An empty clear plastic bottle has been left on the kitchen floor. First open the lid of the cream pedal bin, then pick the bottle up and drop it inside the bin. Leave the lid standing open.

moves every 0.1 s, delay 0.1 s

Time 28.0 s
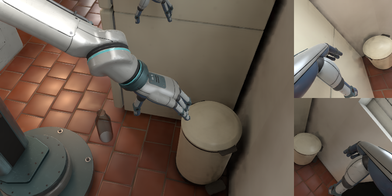C550 R509630349500600500600500508093t515490622i521603619m504605623r487605619l472601598e412537343 L507638457500600500400500492093t515510622i521397619m504395623r487394619l472398598e424528452

hold
R509503502501500497500 L503503499500502500500
R522508506503499492500 L508507498500504500500
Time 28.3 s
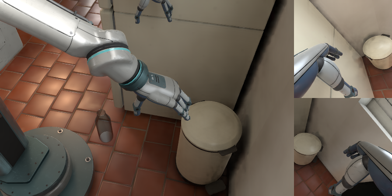C550 R510630349501600500600499508093t515490622i521603619m504605623r487605619l472601598e412537343 L507638457500600500400500492093t515510622i521397619m504395623r487394619l472398598e424528452

R534513510505499488500 L513513496500506500500
R540516512506499485500 L516517495500508500500
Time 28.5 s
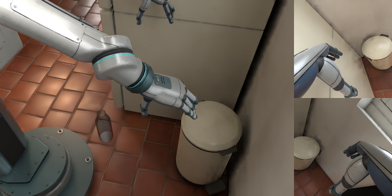C550 R516632351508600503599492509093t515490622i521603619m504605623r487605619l472602598e414539341 L509640456500600500400500496093t515510622i521397619m504395623r487394619l472398598e426529454

R543515512507499483500 L517519495500509500500
R544514512507498483500 L518519494500509500500
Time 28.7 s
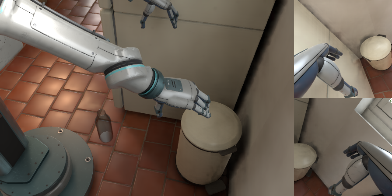C550 R525635354519598507598481509093t515490622i521603619m504605623r487605619l472602598e420545338 L513644455500600500400500502093t515510622i521397619m504395623r487394619l472398598e430531457

R542513511507499483500 L518519493500509500500
R541513510507499483500 L518518494500510500500
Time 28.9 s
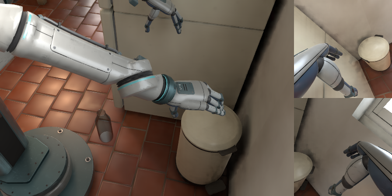C550 R535638357530595513595469509093t515490622i521603619m504605623r487605619l472602598e426552332 L517648453500600500400500509093t515510622i521397619m504395623r487394619l472398598e435535461

R539513511507499483500 L517517496500509499500
R538514510507499482500 L516516496499508499500
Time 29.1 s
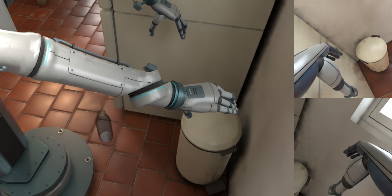C550 R544641359541590517590457508093t515490622i521603619m504605623r487605619l472602598e431562327 L521652452500600501401499517093t515510622i521397619m504395623r487394619l472398598e439540465

R532512508506500484500 L513514496499507500500
R525509506505500487500 L510511497500506500500
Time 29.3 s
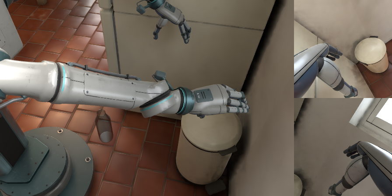C550 R552644362551583522584446507093t515490622i521603619m504605623r487605619l472602598e435574323 L524656451500600500403500522093t515510622i521397619m504395623r487394619l472398598e442544469

R515504505503500491500 L506507498
R506502501 L502503499500501499500
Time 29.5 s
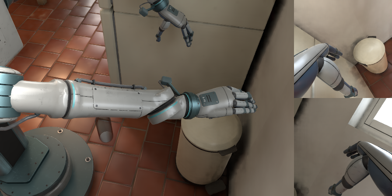C550 R557645363558578524580440505093t515490622i521603619m504605623r487605619l472602598e437585322 L526658451500600500403500526093t515510622i521397619m504395623r487394619l472398598e444548471

hold
hold
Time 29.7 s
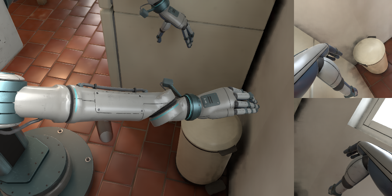C550 R558645363559577524578438505093t515490622i521603619m504605623r487605619l472602598e437588322 L526659451500600500404500527093t515510622i521397619m504395623r487394619l472398598e445549472

hold
R500502500 L500501500
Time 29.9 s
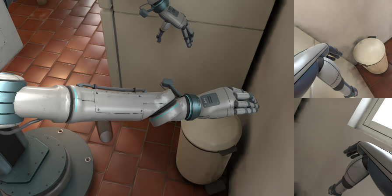C550 R558645363559577524578438504093t515490622i521603619m504605623r487605619l472602598e437588322 L526658451500600500404500527093t515510622i521397619m504395623r487394619l472398598e445549472

R500505500e500506499 L500505500e500506501
R500510500e500511499 L500510500e499511501
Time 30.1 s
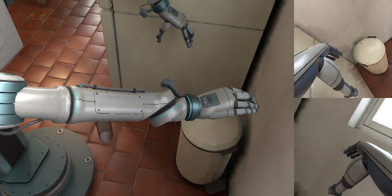C550 R558646363559577524578438504093t515490622i521603619m504605623r487605619l472602598e437588322 L526659451500600500404500527093t515510622i521397619m504395623r487394619l472398598e445549472

R500516500e500516500 L500515500e499516501
R500520500e500519500 L501519500e500519500
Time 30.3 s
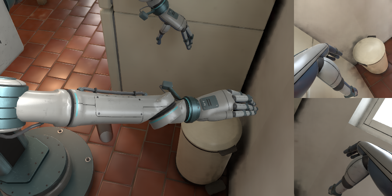C550 R558648363559577524578438504093t515490622i521603619m504605623r487605619l472602598e437591322 L526662451500600500404500527093t515510622i521397619m504395623r487394619l472398598e445551472

R500524500e500523500 L500524500e502523500
R500526500e500525500 L500527500e503524500
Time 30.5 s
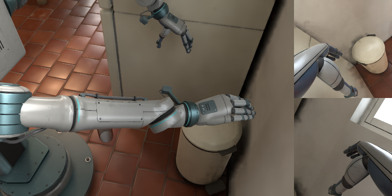C550 R558653363559577524578438504093t515490622i521603619m504605623r487605619l472602598e437595322 L526666451500600500404500527093t515510622i521397619m504395623r487394619l472398598e445555472

R500523500e500523500 L500524500e502523500
R500520500e500521500 L500520500e500521500
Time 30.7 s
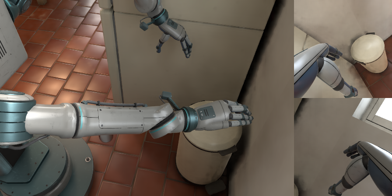C550 R558659363559577524578438505093t515490622i521603619m504605623r487605619l472602598e437601322 L526672451500600500404500527093t515510622i521397619m504395623r487394619l472398598e446560472

R500521500e500521500 L500521500e500521500
R500521500e500521500 L500521500e500521500
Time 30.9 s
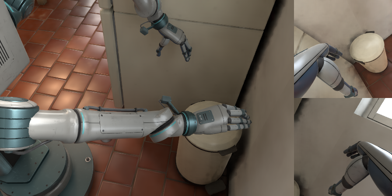C550 R558663363559577524578438504093t515490622i521603619m504605623r487605619l472602598e437605322 L526676451500600500404500527093t515510622i521397619m504395623r487394619l472398598e446565472

R500521500e500521500 L500521500e500521500
R500521500e500521500 L500521500e500521500
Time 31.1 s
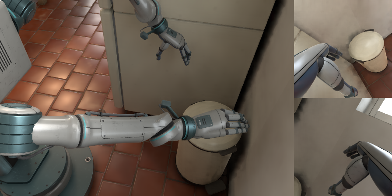C550 R558668363559577524578438504093t515490622i521603619m504605623r487605619l472602598e437610322 L526681451500600500404500527093t515510622i521397619m504395623r487394619l472398598e446570472

R500520500e500521500 L500520500e500521500
R500521500e500521500 L500521500e500521500
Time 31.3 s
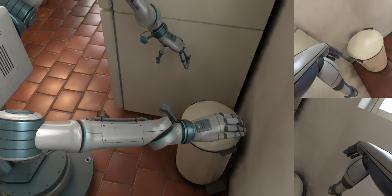C550 R558673363559577524578438504093t515490622i521603619m504605623r487605619l472602598e437614322 L526686451500600500404500527093t515510622i521397619m504395623r487394619l472398598e446574472

R500521500e500521500 L500521500e500521500
R500520500e500520500 L500521501e500521500
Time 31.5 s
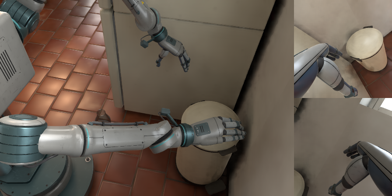C550 R558677363559577524578438504093t515490622i521603619m504605623r487605619l472602598e437619322 L526690451500600500404500527093t515510622i521397619m504395623r487394619l472398598e446579472

R500520500e500520500 L500520500e500520500
R500520500e500520500 L500520500e500520500
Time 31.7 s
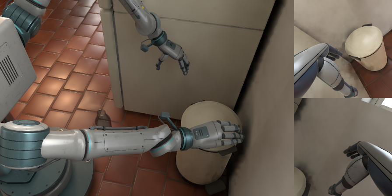C550 R558682363559577524578438504093t515490622i521603619m504605623r487605619l472602598e437624322 L526695451500600500404500527093t515510622i521397619m504395623r487394619l472398598e446583472

R500520500e500521500 L500520500e500520500
R500520500e500520500 L500519500e499520500
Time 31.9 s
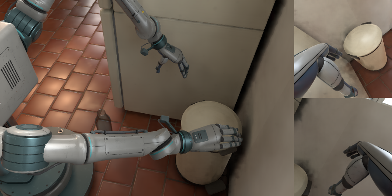C550 R558686363559577524578438504093t515490622i521603619m504605623r487605619l472602598e437628322 L526699451500600500404500527093t515510622i521397619m504395623r487394619l472398598e446588472

R500521500e500521500 L500520500e500521500
R500521500e500521500 L500521500e500521500
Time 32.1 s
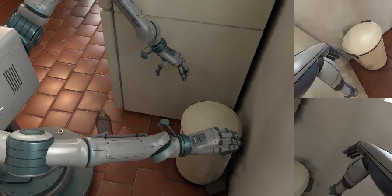C550 R558691363559577524578438504093t515490622i521603619m504605623r487605619l472602598e437632322 L526703451500600500404500527093t515510622i521397619m504395623r487394619l472398598e446592472

R500521500e500520500 L500521500e500521500
R500519500e500519500 L500520500e499520500
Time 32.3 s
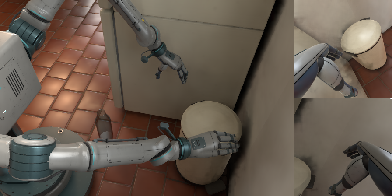C550 R558695363559577524578438504093t515490622i521603619m504605623r487605619l472602598e437637322 L526708451500600500404500527093t515510622i521397619m504395623r487394619l472398598e446597472

R500516500e500517500 L500516500e498519500
R500511500e500513500 L500511500e497514500
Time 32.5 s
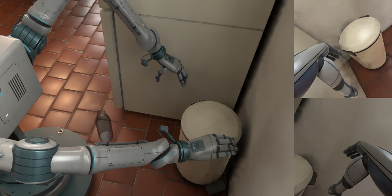C550 R558699363559577524578438504093t515490622i521603619m504605623r487605619l472602598e437641322 L526712451500600500404500527093t515510622i521397619m504395623r487394619l472398598e446601472

R500505500 L500506500
R500502500
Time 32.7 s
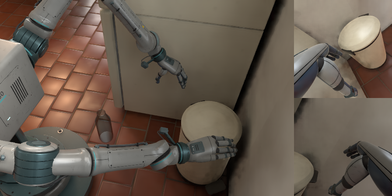C550 R558701363559577524578438504093t515490622i521603619m504605623r487605619l472602598e437644322 L526714451500600500404500526093t515510622i521397619m504395623r487394619l472398598e445604472

hold
hold
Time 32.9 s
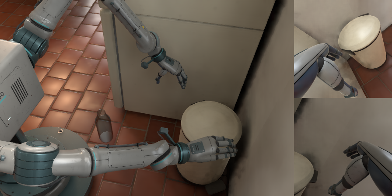C550 R558701363559577524578438504093t515490622i521603619m504605623r487605619l472602598e437644322 L526714451500600500404500527093t515510622i521397619m504395623r487394619l472398598e445605472

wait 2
R500501500 L500501500
R500505500e500505500 L500505500e499505500
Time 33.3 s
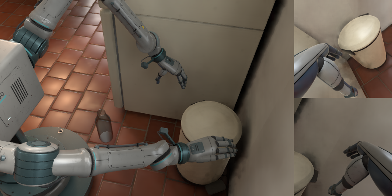C550 R558701363559577524578438504093t515490622i521603619m504605623r487605619l472602598e437645322 L526715451500600500404500527093t515510622i521397619m504395623r487394619l472398598e445605472

R500510500e500510500 L500510500e499511501
R500515500e500515500 L500515500e499515501
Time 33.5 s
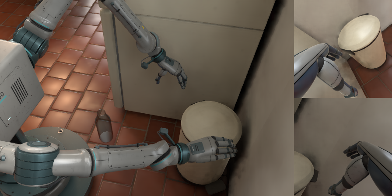C550 R558702363559577524578438504093t515490622i521603619m504605623r487605619l472602598e437645322 L526715451500600500404500527093t515510622i521397619m504395623r487394619l472398598e445606472

R500519500e500519500 L500519500e500518500
R500524499e500523500 L500524500e502522499
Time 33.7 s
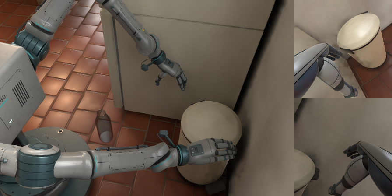C550 R558705363559577524578438504093t515490622i521603619m504605623r487605619l472602598e437648322 L526719451500600500404500527093t515510622i521397619m504395623r487394619l472398598e445609472

R500526500e500525500 L500526500e502523500
R500525500e500524500 L500524500e502523500
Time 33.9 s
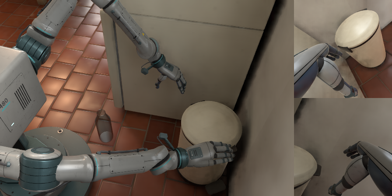C550 R558710363559577524578438504093t515490622i521603619m504605623r487605619l472602598e437653322 L526724451500600500404500527093t515510622i521397619m504395623r487394619l472398598e445614472

R500522500e500522500 L500522500e501521500
R500519500e500519500 L500519500e500519500
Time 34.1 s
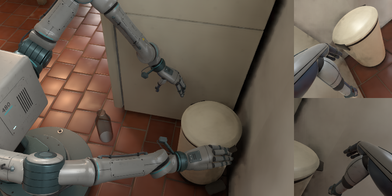C550 R558716363559577524578438504093t515490622i521603619m504605623r487605619l472602598e437659322 L526729451500600500404500527093t515510622i521397619m504395623r487394619l472398598e446619472

R500519500e500519500 L500519500e500519500
R500519500e500520500 L500520500e500520500
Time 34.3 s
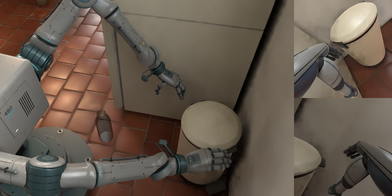C550 R558720363559577524578438504093t515490622i521603619m504605623r487605619l472602598e437663322 L526733451500600500404500527093t515510622i521397619m504395623r487394619l472398598e446623472

R500521500e500521500 L500521500e500521500
R500520500e500520500 L500520500e499521500
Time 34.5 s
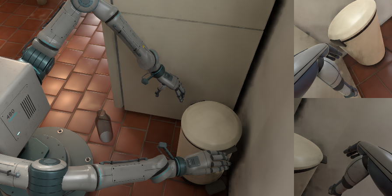C550 R558725363559577524578438504093t515490622i521603619m504605623r487605619l472602598e437667322 L526738451500600500404500527093t515510622i521397619m504395623r487394619l472398598e446627472

R500520500e500520500 L500520500e499521500
R500521500e500521500 L500521500e500521500
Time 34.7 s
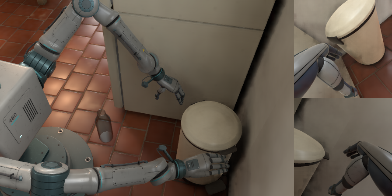C550 R558729363559577524578438504093t515490622i521603619m504605623r487605619l472602598e437672322 L526742451500600500404500527093t515510622i521397619m504395623r487394619l472398598e446632472

R500522500e500522500 L500522500e501521500
R500520500e500520500 L500520500e500520500
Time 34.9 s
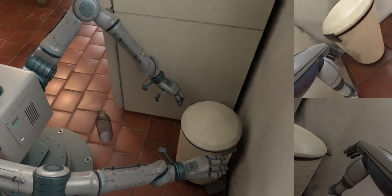C550 R558734363559577524578438504093t515490622i521603619m504605623r487605619l472602598e437676322 L526747451500600500404500527093t515510622i521397619m504395623r487394619l472398598e446636472

R500520500e500520500 L500520500e500520500
R500520500e500520500 L500520500e500520500
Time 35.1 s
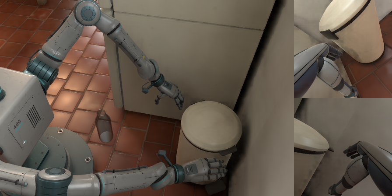C550 R558738363559577524578438504093t515490622i521603619m504605623r487605619l472602598e437681322 L526751451500600500404500527093t515510622i521397619m504395623r487394619l472398598e446641472

R500519500e500520500 L500519500e500520500
R500519500e500520500 L500519500e499520500
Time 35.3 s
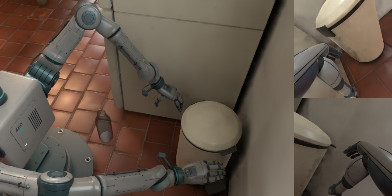C550 R558743363559577524578438504093t515490622i521603619m504605623r487605619l472602598e437685322 L526756451500600500404500527093t515510622i521397619m504395623r487394619l472398598e446645472

R500521500e500521500 L500521500e500521500
R500522500e500522501 L500522500e501521500
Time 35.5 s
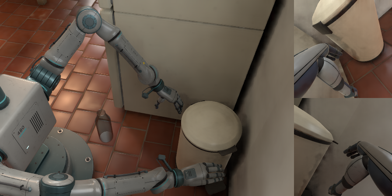C550 R558747363559577524578438504093t515490622i521603619m504605623r487605619l472602598e437690322 L526760451500600500404500527093t515510622i521397619m504395623r487394619l472398598e446650472

R500520500e500520500 L500520500e500520500
R500518500e500518500 L500518500e498519500
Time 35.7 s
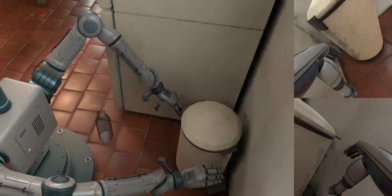C550 R558751363559577524578438504093t515490622i521603619m504605623r487605619l472602598e437694322 L526765451500600500404500527093t515510622i521397619m504395623r487394619l472398598e446654472

R500514500e500515500 L500514500e496517501
R500508500 L500508500
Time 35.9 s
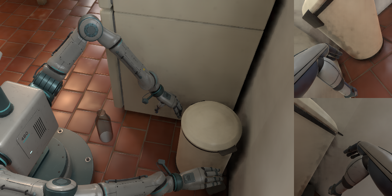C550 R558756363559577524578438504093t515490622i521603619m504605623r487605619l472602598e437698322 L526769451500600500404500526093t515510622i521397619m504395623r487394619l472398598e446659472

hold
R500501500
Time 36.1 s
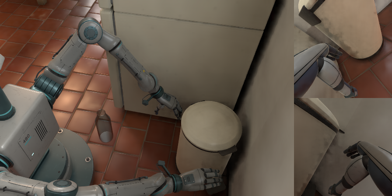C550 R558757363559577524578438504093t515490622i521603619m504605623r487605619l472602598e437700322 L526771451500600500404500526093t515510622i521397619m504395623r487394619l472398598e445661472

hold
hold
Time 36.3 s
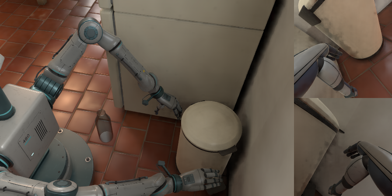C550 R558757363559577524578438504093t515490622i521603619m504605623r487605619l472602598e437700322 L526771451500600500404500527093t515510622i521397619m504395623r487394619l472398598e445661472

hold
R505503509
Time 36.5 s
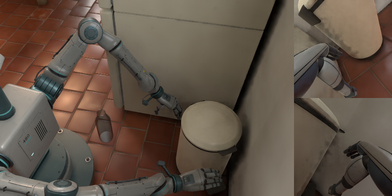C550 R558758363559577524578438504093t515490622i521603619m504605623r487605619l472602598e437701322 L526771451500600500404500527093t515510622i521397619m504395623r487394619l472398598e445661472

R511506518
R512507522
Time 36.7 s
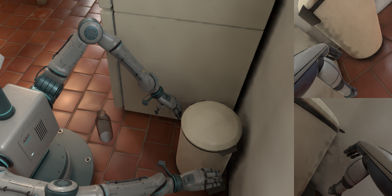C550 R559758364560577524578438504093t515490622i521603619m504605623r487605619l472602598e438702324 L526771451500600500404500527093t515510622i521397619m504395623r487394619l472398598e445661472

R511504520
R510501519501501499500
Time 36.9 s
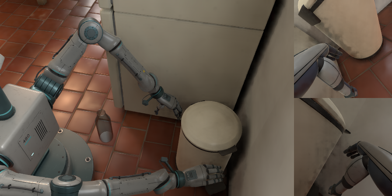C550 R561759369559577524578438505093t515490622i521603619m504605623r487605619l472602598e439706329 L526771451500600500404500526093t515510622i521397619m504395623r487394619l472398598e445661472

R509498516
R506489507
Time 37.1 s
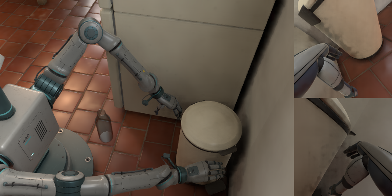C550 R564760373560576525578438504093t515490622i521603619m504605623r487605619l472602598e440709335 L526771451500600500404500527093t515510622i521397619m504395623r487394619l472398598e445661472

R503480500
R501475496
